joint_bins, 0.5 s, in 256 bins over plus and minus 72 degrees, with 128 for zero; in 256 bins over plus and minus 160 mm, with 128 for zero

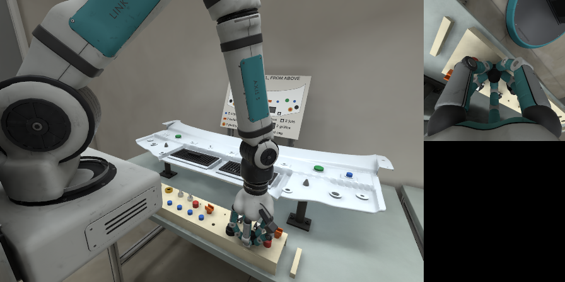R joints 36 34 131 0 15 -114, 364 -218 59, 0 0 -100, 21 98 0, 23, tips 0 -19 146, 18 -6 145, 12 15 146, -12 16 146, -19 -6 145. Torso joints 752. Base. Camera -66 -357 485, 80 50 -33, 53 -85 1

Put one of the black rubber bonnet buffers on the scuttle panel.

130 115 122 128 147 118 13 128 128 128 128 128 128 128 128 128 128 128 128 128 128 128 128 128 128 128
